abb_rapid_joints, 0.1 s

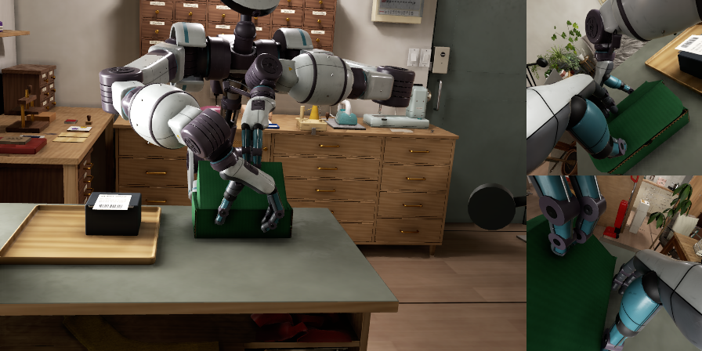R joints 108 31 -85 56 119 -73 -52, 867 -147 913, -24 3 -97, 26 96 -4, 86, tips 14 -15 151, 30 91 155, 6 92 155. L joints 113 23 -85 106 49 -79 68, 735 -119 1020, 6 0 -100, -96 28 -6, 56, tips 21 -20 153, 30 -96 155, 6 -96 155. Torso joints 435. Base. Camera 2173 -510 1361, -93 27 -24, 27 96 6
T_ROB_R: MoveAbsJ [107.9,30.7,-85.2,55.9,119.1,-73.2,-51.9], vmax, fine, tool0;
T_ROB_R: g_MoveTo 85.9;
T_ROB_R: Set_thumb [13.9,-14.7,150.5];
T_ROB_R: Set_index [29.9,91.4,154.8];
T_ROB_R: Set_middle [6.2,91.7,154.6];
T_ROB_L: MoveAbsJ [112.7,23.2,-84.7,106.2,49.2,-79.0,68.3], vmax, fine, tool0;
T_ROB_L: g_MoveTo 55.9;
T_ROB_L: Set_thumb [21.0,-19.6,153.2];
T_ROB_L: Set_index [29.8,-95.8,155.3];
T_ROB_L: Set_middle [5.8,-96.0,154.6];
Set_torso [435.3];
Set_base [0.0,0.0,0.0];

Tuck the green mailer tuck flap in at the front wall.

T_ROB_R: MoveAbsJ [108.3,30.8,-85.7,56.0,119.5,-73.1,-51.9], vmax, fine, tool0;
T_ROB_R: g_MoveTo 85.2;
T_ROB_R: Set_thumb [14.0,-14.7,150.6];
T_ROB_R: Set_index [29.9,91.3,154.8];
T_ROB_R: Set_middle [6.2,91.8,154.6];
T_ROB_L: MoveAbsJ [112.7,23.8,-86.7,108.6,43.5,-77.7,71.5], vmax, fine, tool0;
T_ROB_L: g_MoveTo 54.2;
T_ROB_L: Set_thumb [21.3,-20.5,153.1];
T_ROB_L: Set_index [29.8,-95.6,154.5];
T_ROB_L: Set_middle [5.9,-96.0,154.3];
Set_torso [434.1];
Set_base [0.1,0.0,0.0];
